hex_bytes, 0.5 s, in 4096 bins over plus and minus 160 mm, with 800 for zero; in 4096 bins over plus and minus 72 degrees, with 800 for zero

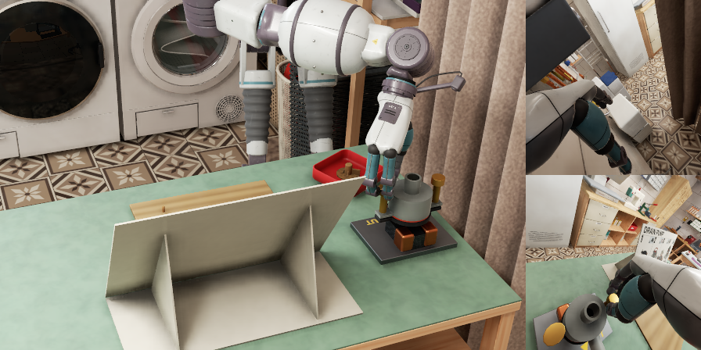R 256 894 1390, 2 100 0, -51 1 -86, 16, tips 21 40 153, 34 76 155, 8 77 154. L 945 836 1780, 0 100 0, -12 0 99, 119, tips 21 13 152, 30 -130 154, 6 -130 154. Camera 1035, 1 53 85, 100 -2 0

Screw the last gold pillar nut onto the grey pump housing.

7FE8027D98007F86DADA17D46C38708268B583380588D8378007FF800800800800000800800800800800800800800800
